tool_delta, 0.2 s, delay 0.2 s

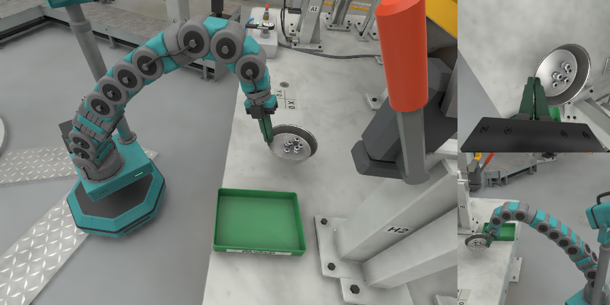R 140 488 490, 32 94 -15, 85 -35 -39, 2. Camera 579, 3 75 66, 100 -4 0

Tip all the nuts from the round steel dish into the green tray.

R416502496500492528498
